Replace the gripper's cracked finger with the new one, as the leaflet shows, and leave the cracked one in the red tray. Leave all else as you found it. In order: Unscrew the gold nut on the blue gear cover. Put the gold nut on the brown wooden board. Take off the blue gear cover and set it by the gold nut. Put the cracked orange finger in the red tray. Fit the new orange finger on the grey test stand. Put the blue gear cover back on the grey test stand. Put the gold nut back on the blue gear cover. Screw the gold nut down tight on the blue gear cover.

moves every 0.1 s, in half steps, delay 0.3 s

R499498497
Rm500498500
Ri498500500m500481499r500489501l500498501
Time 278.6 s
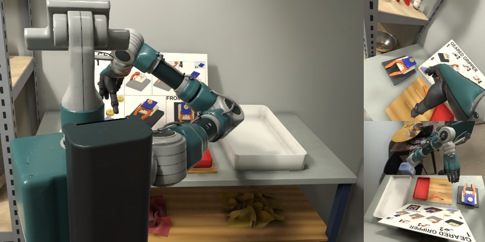C524 R457623532500600499453501588096t515488623i521606624m504606625r487607622l472604602e539618511

Ri496500500m500456485r500458494l502476507
Ri495500500m502446462r502437467l506446496
Rm502461457r503451448l507440468
Ri498500500m502484471r502479458l505464455
Rl501490466
Rm500499494l500501485
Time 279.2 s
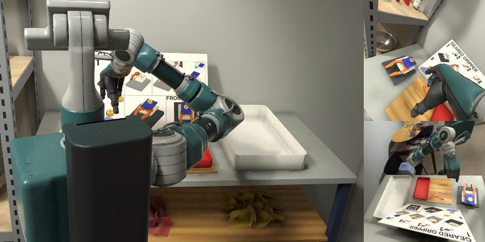C524 R457622532500600499453501588079t515488623i517606624m504559608r488560612l474575609e539618511

Rm500500495r500500498
R503506508500502500500r500500498l500501497
R509516527500506500500r500500498
R518530552500510500500r500500498
R525540569503516499500l501500500
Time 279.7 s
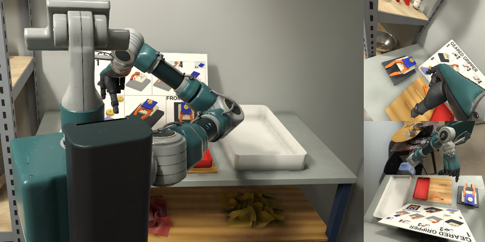C524 R457622532500600499453501588072t515488623i515606624m506543576r490539570l478539561e539618511

R528546580503522499500r500501499
R527546582503524499500r500501499
R523542573502520501500
R519534559502514501500
R513522536
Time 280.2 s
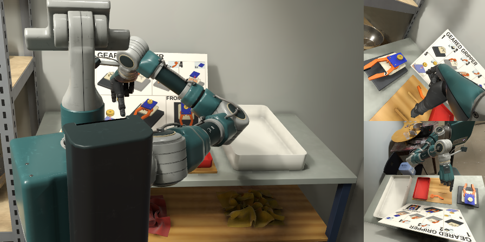C524 R463631548500600499465501594072t515488623i515606624m506544574r490540567l479539560e542621508

R505508516
hold
hold
hold
hold
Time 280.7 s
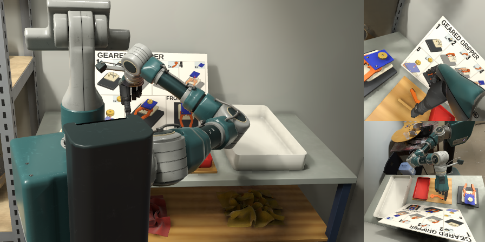C524 R466638559500600500473500596072t515488623i515606624m506544574r490540567l479539560e543624508

hold
R498496495
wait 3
B501501500
B504508500
B511521500
B518536500
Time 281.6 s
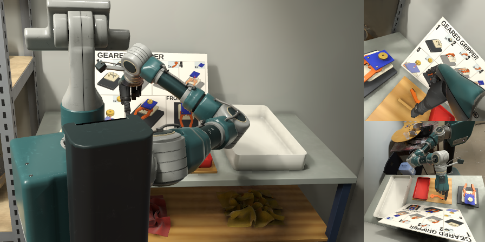C524 R466637559500600500473500596072t515488623i515606624m506544574r490540567l479539560e543624508

B525547500
B528554500
B530555500
B528552499
B524545499
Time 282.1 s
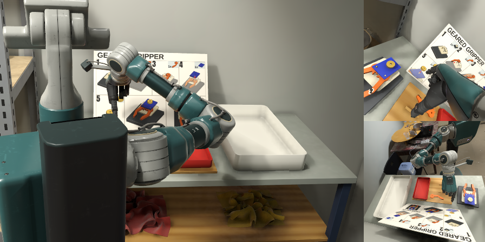C524 R452637558500600500473500596072t515488623i515606624m506544574r490540567l479539560e529624508

B517534499
B510520500
hold
hold
hold
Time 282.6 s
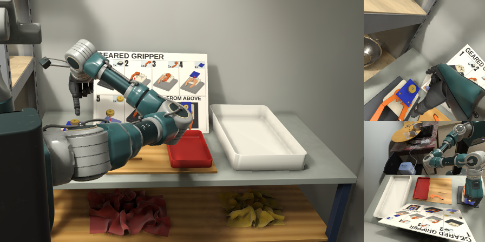C524 R425637559500600500473500596072t515488623i515606624m506544574r490540567l479539560e503624507

hold
hold
hold
hold
hold
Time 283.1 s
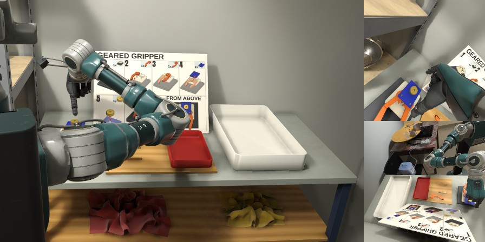C524 R424637559500600500473500596072t515488623i515606624m506544574r490540567l479539560e501624507

R501514498t500502501i500498501
R501532498t500507502i500493502
R501548498t500512501i500488501
R503552499t500513500i500489500
R501548498t500509500i500492499
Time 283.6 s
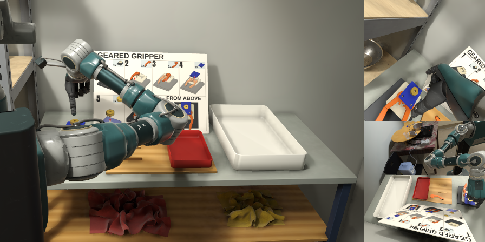C524 R423638559500600500473500596071t515488623i515605624m506544574r490540567l479539560e501624507

R499536497i500491500
R497520496i499488500
R499506497t500502498i500488500
Rt500508499i500490500
Rt500510500i500495500
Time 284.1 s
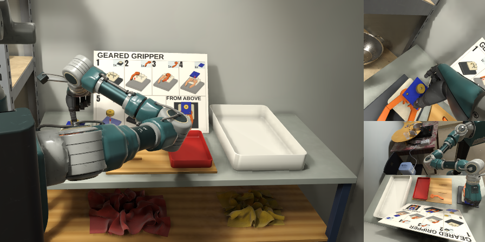C524 R424650559500600500473500596046t515504626i515588625m506544574r490540567l479539560e503628505

Rt500511500i500497500
Rt500504500i500494499r500500499
Rt501519497i502478495m500500498r500500497l500500498
Rt500502500i500501500m500500501r500500499l500499500
R501498498t500506500i500497500m500500501l500499500
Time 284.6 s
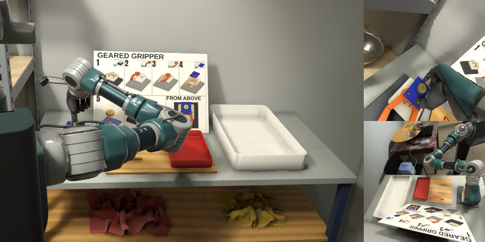C524 R424651559500600500473500596032t515512624i515575626m506544574r490540567l479539560e504628505

Rt499495501i499510501r500500501l500500501
Ri500506501
R499500497
Rt500499500i500501500
R499500497
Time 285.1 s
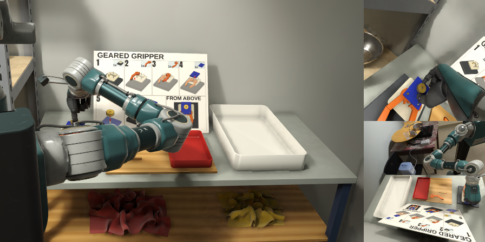C524 R424650559500600500473500596018t515523624i515568625m506543574r490540565l479539559e504628504

R499502497
R499504497
R499504497
R499504497
R499504497
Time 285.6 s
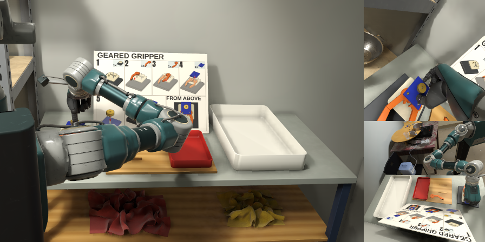C524 R424651559500600500473500596023t515520624i515573625m506543574r490540566l479539560e504628504

R499504497
R499506497
R499498497
hold
hold
hold
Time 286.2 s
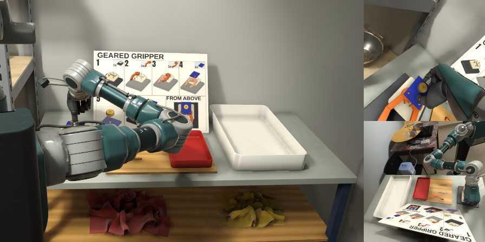C524 R424652559499600500473500596023t515520624i515574625m506543574r490540566l479539560e504629504

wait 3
R499502497
R501504498
R501506498
R499498497
hold
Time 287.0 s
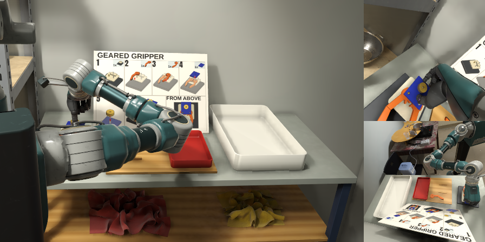C524 R424652559500600500473500596023t515520624i515573625m506543574r490540566l479539560e504629504

hold
hold
R499500497
hold
Rt500501500i500499500
R499498497t500507500i500494500
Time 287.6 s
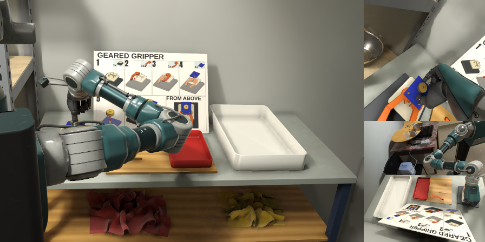C524 R424652559500600500473500596023t515520624i515573625m506543574r490540566l479539560e504629504

R499496497t500505500
Rt500505499i500495499m500500499l500500499
Rt501509498i501491498m500500497r500500497l501500497
Rt501511498i501490498m500500497
Rm500500497r500500497l501501497
R499496497501492498500t501510498i501491498m500500497r500500497l501500497
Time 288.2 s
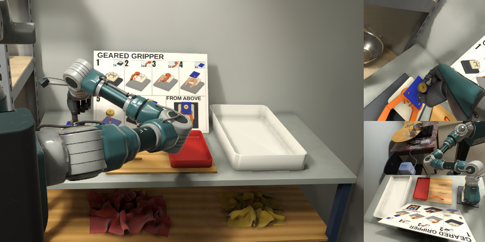C524 R424652559500600500473500596014t515526624i516567625m506543574r490540566l478539559e504629504

R499496497501480498500i501490498m500500497l500500498
R499498497500468500500t500510498m500500497r500500497l500500498
R499498497500460500500m500500497r500501497l500500498
R499498497500450500500
R499500497500442500500i501490497m500500497r500501498l500501498
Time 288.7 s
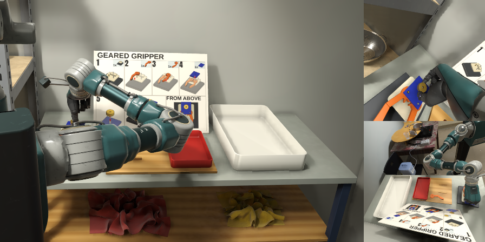C524 R424651559500600500465500594011t516528624i516565625m506544569r490540561l479539555e505628504

R499500497500430500500
R499500497500418500500
R499500497498406499500m500501498r499501499l500501499
R499500497498396499500
R499500497500390500500
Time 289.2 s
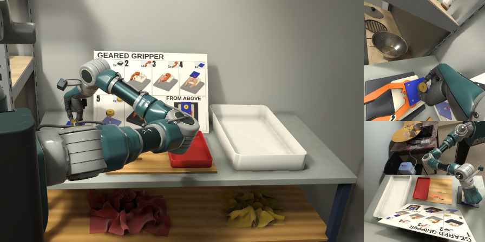C524 R424651559500600500424500566011t516528624i515566625m506544564r490541557l478540552e509628501

R500500496500390500500i502489497r500502499
R498500495501390498500
R498500495501390498500
R498500495500388500500e406468546
R498500495500390500500e416442540
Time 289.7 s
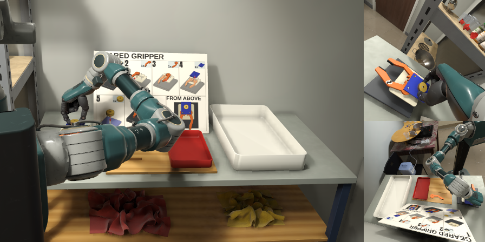C524 R424651559500600500402500482011t515529624i515566625m506545563r490543556l478541551e499630507

R500498496501404498500e432428532
R500498496501422498500e448420522
R500498496501436498500
R500498496501440498500
R499500497501438498500e446408504
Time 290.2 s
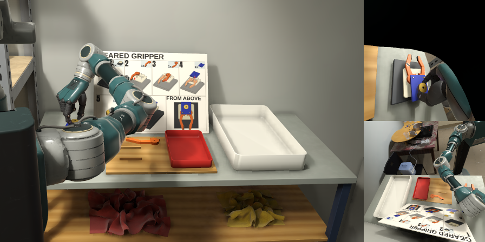C524 R424651559499600500446499416012t515527624i515565625m506545563r490543556l478541551e478620517

R499498497501436498500e439410500
R501498498503436499500e441424496
R501498498501452498500t499512497i501492498e455456495
R502498496501476498500
hold
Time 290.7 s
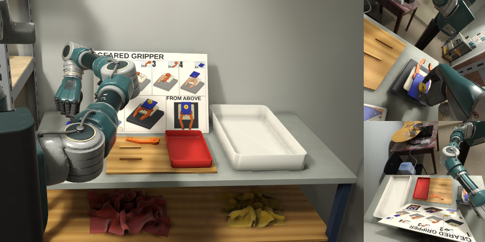C524 R424651559500600500504500400012t516527625i515564625m506545563r490543556l478541551e467599519

hold
R500498496500500500500
R500498496500502500500t500507498i501494498
R499498497500512500500t500502500i500499500
R499498497500532500500t500499500i500501500
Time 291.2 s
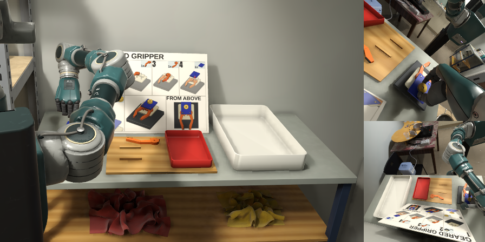C524 R424651559500600500520500402012t514528624i515565625m506545563r490543556l478541551e462593518

R501500498502570501500t500499500i500501500e538504497
R502500496502604501500t500498500i500502500
R504500497502622501500t500498500
R501498498501624503500i500501500e619520474
R499498497501624503500t500498500m500500501r500499501l500500501
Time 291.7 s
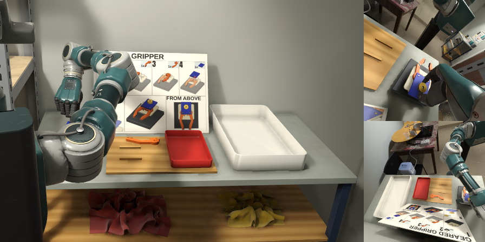C524 R424651559500600500488501401015t514526625i515568625m506545563r490543556l478541551e466594518

R499498497501624503500t501499500
R499496497501624503500r500500501
R498496499503620504500e589490445
R497498496503608504500
R497498496503596504500i500498500
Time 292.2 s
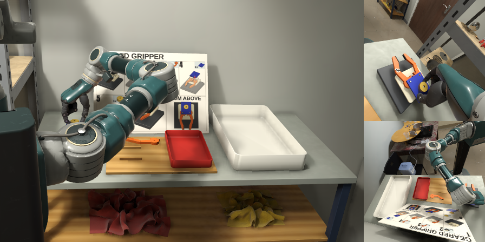C524 R425652559502600500412501453018t514524624i515570625m506545563r490542557l478541552e494596510

R497498496502588501500
R497496496502582501500
R497498496502580501500e514494487
R497498496502580501500e504514500
R497498496502584501500e497524510
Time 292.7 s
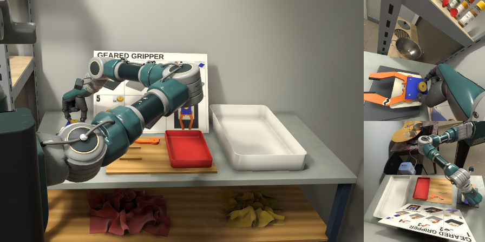C524 R425651559501600499408501540018t515524624i515569625m506545564r490543557l478541552e510593500

R496498498502590501500e484530521
R498498499502598501500e465522533
R498498499499610502500
R497496496502598501500m500499504r500499502l501499502
R497498496503558499500i500501500m500499507r500498504l500499503
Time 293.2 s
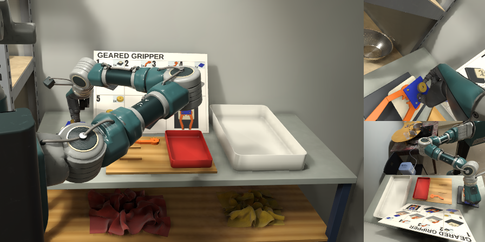C524 R424651559500600500464500593018t515524624i515568625m506545564r490543557l478541552e510595500

R499500497501520498500r500499502l501498505
Rm500500505r500498504
Rm500499503l501499504
Rm500500502r500498503l500500502
Rm500500502r500500502l500500502
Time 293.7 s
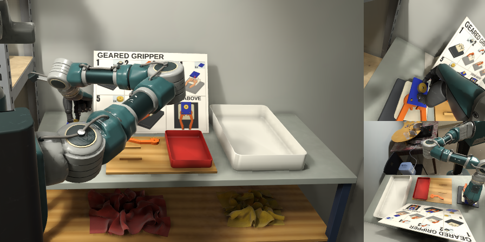C524 R424651559500600500517500599018t515524624i515570625m506543570r490541560l478539556e500595507

Rr500500502
R497498496m500501502
Rr500501501
Rr500501501
hold
hold
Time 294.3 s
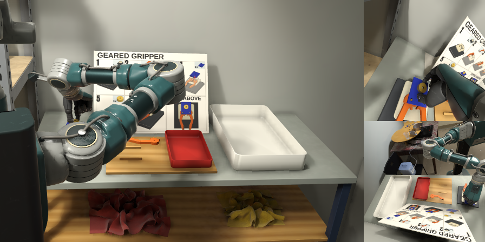C524 R424651559500600500517500599018t515524624i515570625m507543574r490539565l478539560e499594507

Rt500506500i500495500
hold
Rt500505500i500495500
Rt501503499i501496499m500500499
Rt501507498i502492498m500500497r500500498l500501498
Rt501511497i502489497r500500497l501500497
R499500497500480500500m500500497r500500497l501501497
R499500497498436499500t500512497i501488497m500500497r500500497l501501497e548516473
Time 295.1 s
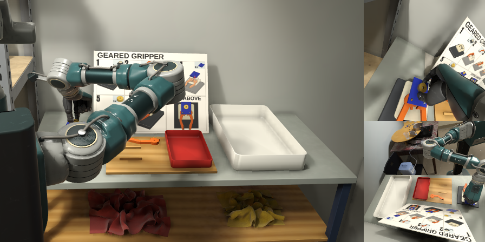C524 R424651559500600500516500599013t515527625i515567626m507544574r490540566l478539559e499594507

R501500498498402499500t501510498i501490498m500500497r500500497
R504498497500394500500t500511497i501489497m500500497r500500497l500500498
R503500499502400501500m500500497r500500497l500500498e546520468
R501500498502406501500m500500497l500500498
R501500498500410500500t498511497i502488497m500500497r500501497l500501498
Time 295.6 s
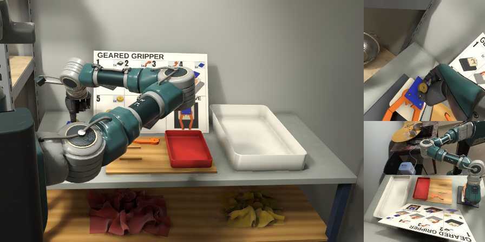C524 R424651559501600499471501596011t516528624i515566626m507544569r490540561l479540555e506597503

R503500499500410500500
R502500501500408500500m500501498l500501498
R500502500500404500500m500501498r499501499
R500502500498400499500
R500502500498388499500
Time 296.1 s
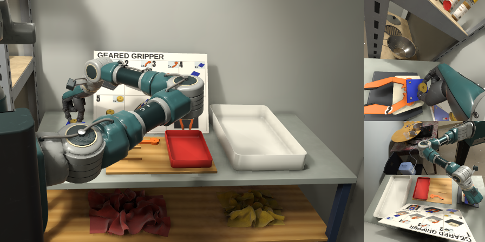C524 R424651559501600500412501547011t517529624i516566625m507544565r490541557l478541552e512601500

R500502500498378499500r500502499
R500502500498372499500e392506556
R500500500498372499500
R499500497499372497500e373494544
R499500497499376497500t497509497
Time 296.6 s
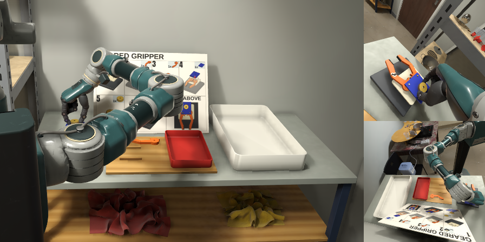C524 R424651559500600500410500457012t517529624i516566626m507545563r490543556l478542551e499604509

R497498496499394497500e397482521
R497500496499414497500e416458510
R497498496501424498500e428438501
R499496497501442498500e445450496
R499496497499470497500
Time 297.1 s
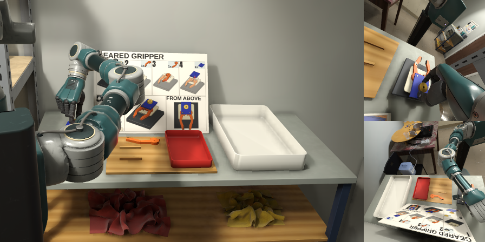C524 R424651559499600500487500401012t516529624i516566626m507545563r490543556l478542551e472603518

R499498497
R497498496500498500500
R497498496t499509498i501490497
Rt499505499i500493498r500500501
R497498496501502498500t500504499i501494498l500500501
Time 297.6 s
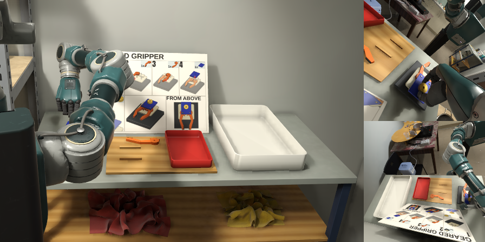C524 R425651559500600500519500402012t515529624i516566626m507545563r490543556l478542551e462594518

R497498496501510498500t500502500i501498500r500499500l500500501
R497500496500524500500t500500499i501500500r500500499l500500499
R497500496502562501500t500499500i500501500l500500499e532502499
R499500497502598501500t500498500i500501500
R502498496502620501500t500498500i500502500
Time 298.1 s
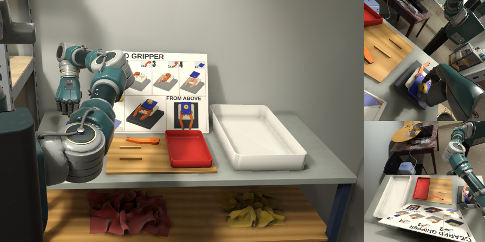C524 R424651559500600500517500402013t515528624i516567625m507545563r490543556l478542551e462594518

R502500496501624503500e621520475
R500498496501626503500
R500498496501626503500m500499503r500499502l501500501
R499498497501624503500i499501500m500499504e609498446
R499498497503620504500l500500501
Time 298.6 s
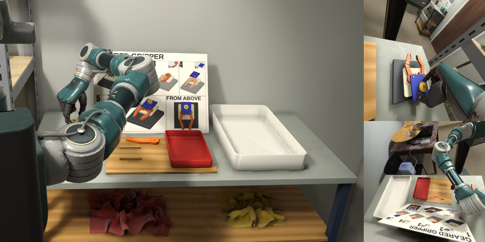C524 R424652559501600500434501424017t515525624i516570626m507545563r490543555l478542550e480594515

R497498496503608504500m500500503r500498503l500499501
R498498495503598504500t500499501m500500504l501497503e553484458
R497498496501590503500m500500505r500499506l501497504
R497496496501584503500m499500504l501499505
R497498496502580501500i500499500r500500504e515492485
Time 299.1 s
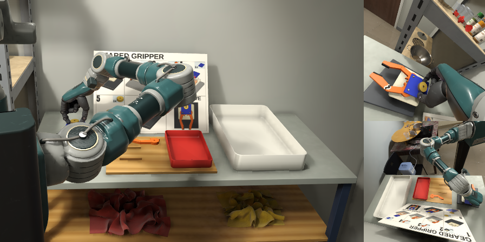C524 R424652559501600500400501507017t515525624i515570626m507544567r490541558l478541552e506595503

R499498497502578501500m500500502l500501503e506508497
R499498497500584500500m500500502r500500502l500500502e501524507
R499498497500588500500e487532520
R496498498502596501500l500500501e470528532
R496498498502608501500
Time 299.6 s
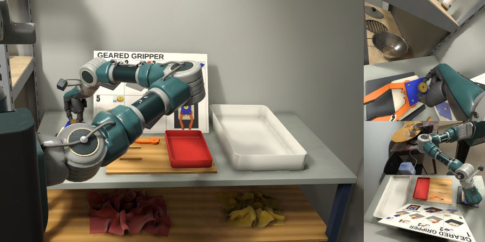C524 R424651559500600500434500575017t515524625i515570626m506544573r490540565l479539558e511591498

R497498496502606501500
R497498496500568500500
hold
hold
hold
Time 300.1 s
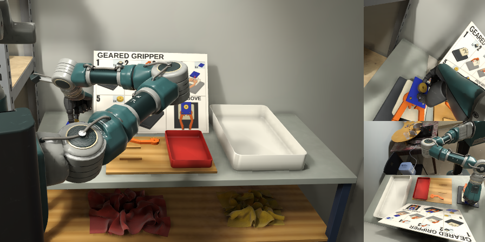C524 R424651559499600500512500599017t515524625i515570626m506544574r490540566l478539559e502594506

R499498497501500498500t501502500i500498500
Rt500506500i500494500
hold
Rt500504499i500496499
Rt501510497i501491497m500500498r500500498l500500498
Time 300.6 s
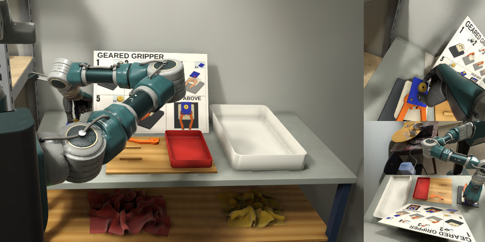C524 R424651559500600500517500599017t515525625i515569626m506544574r490540566l478539559e499593507

Rt501515495i502485495m500500497r500500497l501500497
Rt501517495i502484495m500500497
R499498497500468500500i502483495m500500497r500500497l501501497e526502484
R499500497498422499500t502517495m500500497r500500497
R502498496498396499500i503484495m500500497r500500497l500500498
R501498498500396500500m500500497r500500497l500500498
R499500497502402501500
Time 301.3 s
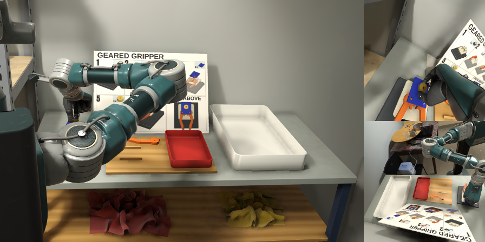C524 R424651559500600500503500600011t515529624i515565625m506544570r490540562l479540556e500593506

R499500497502406501500t499516495m500500497r500501497l500501498
R499500497500410500500e506510497
R499500497500410500500i502483495m500500497
R499500497500408500500m500501498r499501499l500501499
R501500498500404500500
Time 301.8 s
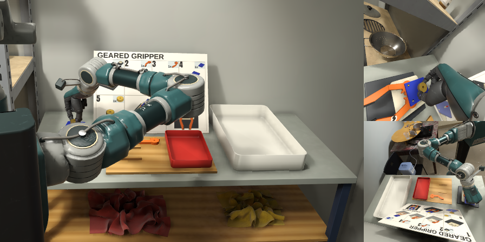C524 R424651559500600500426500568010t516529624i516566625m506544565r490541558l479540552e512600499

R501500498499396497500
R499500497499386497500r500501499
R499500497499376497500
R499500497498372499500e383504561
R499500497499370497500
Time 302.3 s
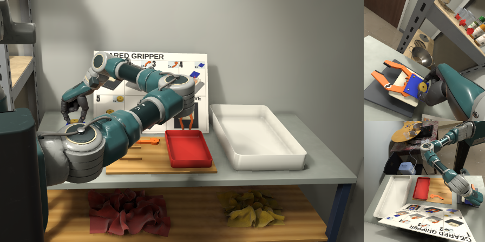C524 R424651559500600500400500501011t516529624i515566625m506545563r490542557l478542551e506602504

R499500497501370498500
R499500497499380497500e381494529
R499498497500402496500e403476517
R499498497500418496500e419452505
R502498496502428496500e433442499
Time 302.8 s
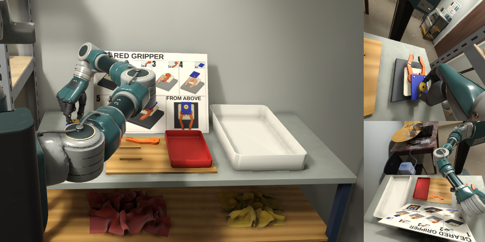C524 R424651559498600501461500408011t516529624i515566625m506545563r490542556l478542551e480604517

R501496498502450496500
Re473482500
hold
R502498496501500498500
hold
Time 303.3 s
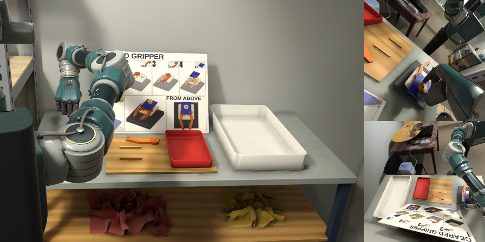C524 R424651559499600500518500402011t516529624i515566625m506545563r490542556l478542551e462594518

hold
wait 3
R502498496
hold
hold
R500498496500508500500t501513496i503485495
